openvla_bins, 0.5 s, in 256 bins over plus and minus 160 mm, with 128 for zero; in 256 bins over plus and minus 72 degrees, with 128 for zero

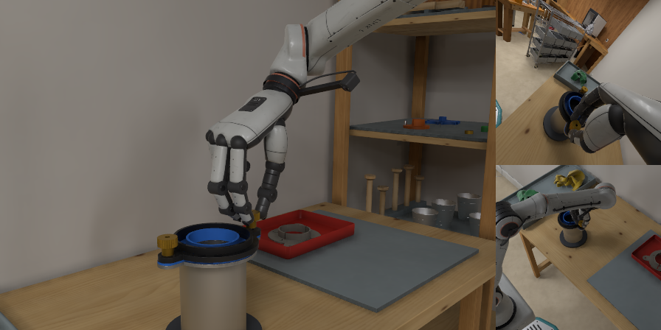R 5 70 790, -2 99 15, -76 8 -65, 18, tips 21 46 177, 33 84 178, 9 85 177, -15 61 80, -31 59 73. Base. Camera 404, 0 -98 -18

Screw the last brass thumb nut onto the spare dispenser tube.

127 127 128 128 210 143 4 129 129 128 128 127 128 127 127 128 128 128 128 128 128 128 128 128 128
